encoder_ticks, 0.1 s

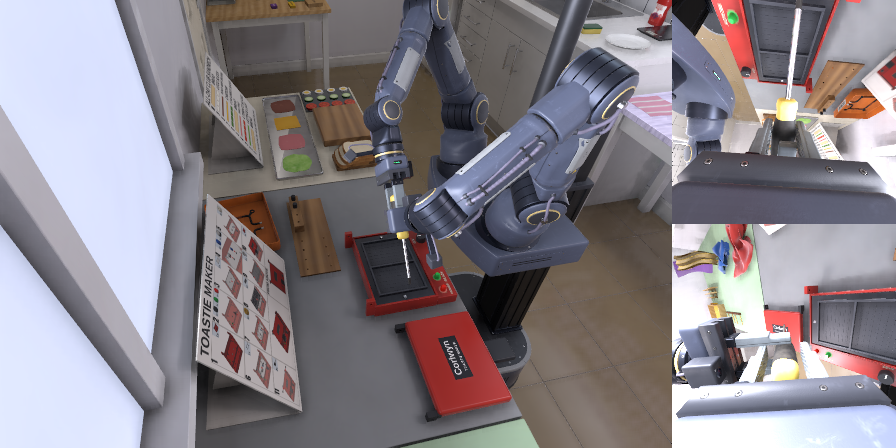R joints -33 36 9 97 26 34 19, 393 190 1067, 0 71 -71, 0 -71 -71, 46. L joints -12 13 -33 107 32 74 58, 389 200 1058, 1 -71 -71, 100 1 0, 32. Torso joints 524. Base. Camera 662 840 1691, -14 -71 -69, -98 20 -1
1674,2461,2147,3148,2344,2434,2265,46,1910,2191,1670,3265,2406,2893,2703,32,524,0,0,2048

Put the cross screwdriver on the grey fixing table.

1683,2428,2144,3157,2340,2461,2268,46,1909,2191,1670,3265,2406,2893,2704,0,524,0,0,2048
